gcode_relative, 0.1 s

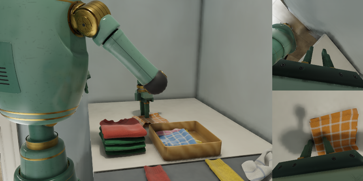R 400 -276 814, -2 -7 -100, -61 -79 7, 36. L 374 88 887, 30 0 -95, 91 -30 29, 30. Base. Camera -654 -786 1222, 86 46 -24, 47 -88 1

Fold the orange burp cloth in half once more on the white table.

T1 G91 G1 X-0.9 Y-1.3 Z-1.0 A0.3 B-0.1 C0.0 S32.2
